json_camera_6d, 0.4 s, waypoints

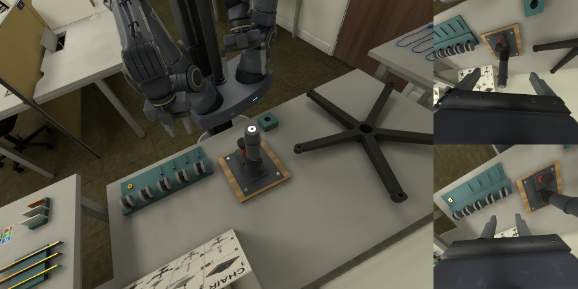R -108 -42 589, 18 57 80, 98 -16 -11, 41. L 95 -237 660, 17 91 38, 98 -13 -12, 110. Base. Camera 1426, -18 -57 -80
{"right": {"position": [-0.108, -0.042, 0.589], "rotation": [-0.069, -0.807, 0.586, 0.981, -0.162, -0.108], "gripper": 0.041}, "left": {"position": [0.095, -0.237, 0.660], "rotation": [0.063, -0.392, 0.918, 0.984, -0.129, -0.123], "gripper": 0.110}, "base": [0.000, 0.000, 0.000]}

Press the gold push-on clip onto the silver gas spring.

{"right": {"position": [-0.212, 0.007, 0.649], "rotation": [-0.193, -0.781, 0.594, 0.964, -0.265, -0.035], "gripper": 0.039}, "left": {"position": [0.095, -0.237, 0.660], "rotation": [0.064, -0.392, 0.918, 0.984, -0.129, -0.123], "gripper": 0.109}, "base": [0.000, 0.000, 0.000]}
